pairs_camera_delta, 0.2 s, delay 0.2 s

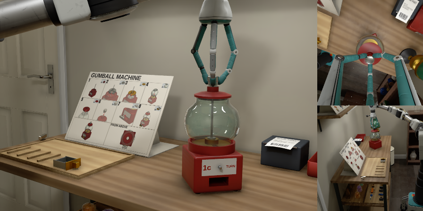R 141 -65 936, -1 99 14, 75 10 -66, 21, tips 0 -17 199, 14 8 199, -15 9 199. Base. Camera 359, 0 -99 -15

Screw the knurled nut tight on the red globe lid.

position x=-1 y=-2 z=-1 rotation rx=-0.2 ry=+60.9 rz=+8.7 grip=-15 thumb thumb_x=+0 thumb_y=+8 thumb_z=-2 index index_x=-10 index_y=-5 index_z=-3 middle middle_x=+11 middle_y=-7 middle_z=-4 | base forward=+0 left=+0 turn_left=+0.0
